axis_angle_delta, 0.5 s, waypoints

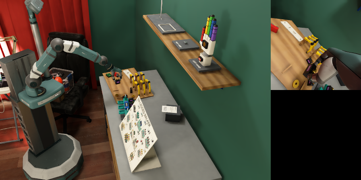R 402 549 162, 9 -4 -100, 43 90 1, 21, tips 16 21 124, 15 70 125, 6 45 63. Base. Camera 1591 -662 1258, -52 63 -58, 77 64 0

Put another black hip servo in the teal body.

position: 13.0 -10.9 -1.0; rotation: 0.01 0.05 -1.00 16.1; gripper: 0.6; thumb: 0.2 2.1 -0.5; index: 0.3 -2.0 -0.6; middle: 0.0 0.0 0.0
base: 0.0 0.0 0.0
